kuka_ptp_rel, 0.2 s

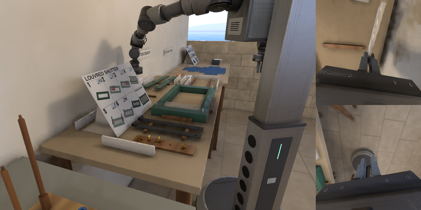R joints 79 43 -104 112 -73 -15 -12, 440 -290 158, 0 0 -100, -18 -98 0, 15. L joints 76 52 -118 50 -52 13 60, 517 626 92, 3 7 -100, 60 80 7, 7. Torso joints 943. Base. Camera -824 677 446, 92 -15 -37, -17 -99 0

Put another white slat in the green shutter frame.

R: PTP_REL {A1 -0.04, A2 -0.04, A3 0.01, A4 -0.41, A5 0.10, A6 0.16, A7 -0.36}
L: PTP_REL {A1 1.46, A2 2.39, A3 -0.26, A4 8.41, A5 -1.84, A6 -1.63, A7 -3.61}
L: GRIP(0.0)
